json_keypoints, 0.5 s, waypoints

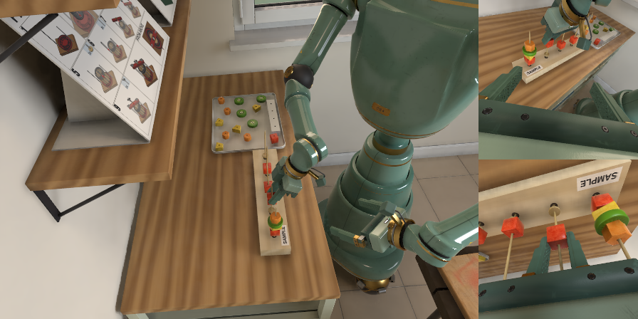R 537 -66 885, 38 -29 -88, 61 79 0, 27. L 487 162 972, 5 -89 -45, -100 -5 0, 110. Camera 986 400 1719, -41 -56 -72, -77 64 -6
{"right": {"points": [492.1, -31.8, 990.3, 522.7, -85.0, 884.5, 551.6, -47.6, 884.6]}, "left": {"points": [480.8, 268.8, 1026.4, 421.6, 158.6, 971.9, 551.4, 165.5, 972.0]}}

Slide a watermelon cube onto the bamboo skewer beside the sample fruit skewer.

{"right": {"points": [491.8, -31.5, 977.6, 523.3, -83.5, 871.8, 550.5, -48.2, 871.9]}, "left": {"points": [480.6, 268.6, 1026.5, 421.4, 158.3, 972.0, 551.3, 165.3, 972.1]}}
